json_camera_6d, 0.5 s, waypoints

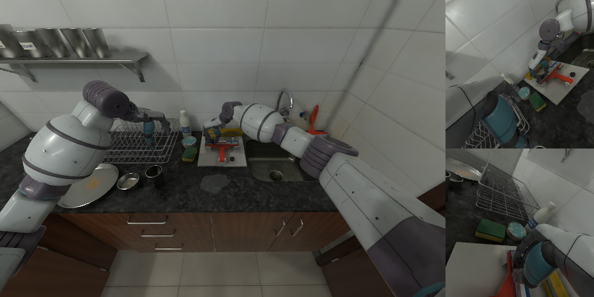R -62 -52 907, 0 74 67, -86 -34 38, 23, tips 21 36 153, 34 79 154, 9 81 154. L -273 -44 644, 0 74 67, -26 65 -72, 86, tips 21 -5 153, 30 -111 155, 6 -112 154. Base. Head 0 42. Camera 644, 0 -74 -67
{"right": {"position": [-0.062, -0.052, 0.907], "rotation": [-0.506, 0.579, -0.639, -0.862, -0.338, 0.377], "gripper": 0.023, "thumb": [0.021, 0.036, 0.153], "index": [0.034, 0.079, 0.154], "middle": [0.009, 0.081, 0.154]}, "left": {"position": [-0.273, -0.044, 0.644], "rotation": [0.967, 0.175, -0.187, -0.256, 0.647, -0.718], "gripper": 0.086, "thumb": [0.021, -0.005, 0.153], "index": [0.030, -0.111, 0.155], "middle": [0.006, -0.112, 0.154]}, "base": [0.000, 0.000, 0.000], "head": [-0.002, 0.735]}

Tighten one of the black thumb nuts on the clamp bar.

{"right": {"position": [-0.062, -0.052, 0.907], "rotation": [-0.506, 0.576, -0.641, -0.862, -0.337, 0.378], "gripper": 0.004, "thumb": [0.022, 0.047, 0.151], "index": [0.033, 0.074, 0.153], "middle": [0.009, 0.074, 0.153]}, "left": {"position": [-0.274, -0.045, 0.644], "rotation": [0.967, 0.168, -0.193, -0.256, 0.648, -0.717], "gripper": 0.086, "thumb": [0.021, -0.005, 0.153], "index": [0.030, -0.111, 0.155], "middle": [0.006, -0.112, 0.155]}, "base": [-0.001, 0.000, 0.000], "head": [-0.002, 0.735]}
